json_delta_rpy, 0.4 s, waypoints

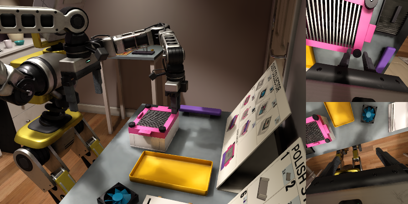R 282 -192 1064, 0 0 -100, 0 -100 0, 110. L 440 130 895, 0 0 -100, -1 100 0, 35. Base. Camera 710 -734 1351, -35 83 -43, 93 36 -6

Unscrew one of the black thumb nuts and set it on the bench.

{"right": {"position": {"x": -0.1, "y": 0.0, "z": 0.1}}, "left": {"position": {"x": -1.8, "y": -1.3, "z": 2.1}, "rotation": {"roll": 0.0, "pitch": 0.0, "yaw": 0.5}}, "base": {"forward": -0.1, "left": 0.0, "turn_left": 0.0}}
